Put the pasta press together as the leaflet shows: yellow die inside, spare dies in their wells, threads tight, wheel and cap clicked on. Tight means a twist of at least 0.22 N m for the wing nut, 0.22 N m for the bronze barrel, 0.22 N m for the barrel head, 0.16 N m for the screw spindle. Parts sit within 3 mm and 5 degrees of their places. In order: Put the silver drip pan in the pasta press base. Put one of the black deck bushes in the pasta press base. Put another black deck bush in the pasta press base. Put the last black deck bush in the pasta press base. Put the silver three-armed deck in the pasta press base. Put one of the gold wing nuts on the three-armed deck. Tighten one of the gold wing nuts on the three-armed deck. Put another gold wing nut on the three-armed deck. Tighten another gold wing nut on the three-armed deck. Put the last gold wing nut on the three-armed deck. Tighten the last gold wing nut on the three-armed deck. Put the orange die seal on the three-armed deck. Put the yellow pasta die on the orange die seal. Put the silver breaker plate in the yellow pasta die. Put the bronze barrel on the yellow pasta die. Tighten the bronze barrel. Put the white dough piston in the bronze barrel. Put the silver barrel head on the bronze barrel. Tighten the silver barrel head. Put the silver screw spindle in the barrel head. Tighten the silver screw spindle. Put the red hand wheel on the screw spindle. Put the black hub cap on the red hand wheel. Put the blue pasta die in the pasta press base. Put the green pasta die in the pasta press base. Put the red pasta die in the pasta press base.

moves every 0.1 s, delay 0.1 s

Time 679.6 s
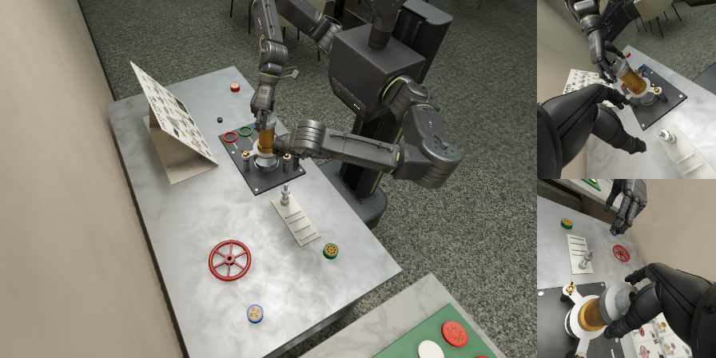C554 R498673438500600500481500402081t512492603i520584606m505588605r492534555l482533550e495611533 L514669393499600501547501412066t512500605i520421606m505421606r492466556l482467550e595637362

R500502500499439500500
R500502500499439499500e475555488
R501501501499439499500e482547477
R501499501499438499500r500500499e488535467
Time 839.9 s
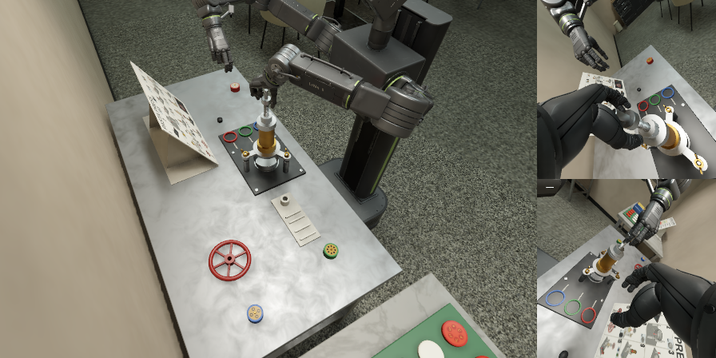C554 R463650483501600500539500408046t513510604i520568606m505568605r492534555l483533550e495625560 L498654439501600499571498430048t513491604i520431605m505430606r491466555l482467550e574613381

L501499500500440502500e520442550
L501499500500440502500e511451554
L501499499499439501500e499466549
L501498499499439501500e489477546
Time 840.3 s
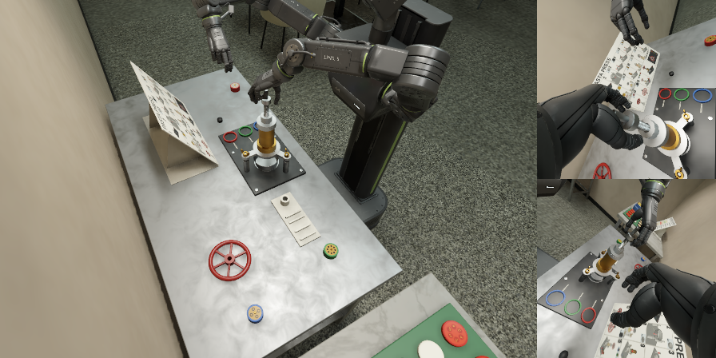C554 R463650483501600500539500408046t513510604i520568606m505568605r492534555l483533550e494625560 L498654439501600500599499487048t513491604i520431605m505430606r491467556l482467550e581596394

L501498499499439501500e479488539
L501498499499439502500e475492542
L501499500498439501500e473494547
L501499500498439501500e473496553
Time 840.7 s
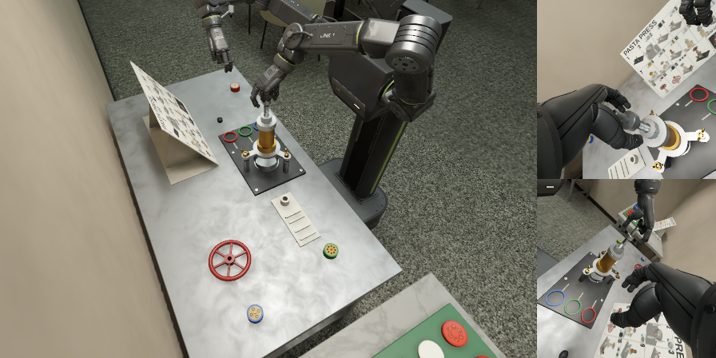C554 R463650483501600500539500408046t513510604i520568606m505568605r492534555l483533550e494625560 L498654439501600501586499551048t513491604i520431605m505430606r491467556l482467550e577590407

L501500501498440500500e475497560
L502500501498448500500e482497563
L502499501499458500500e489497562
L502498501499473501500e495498547
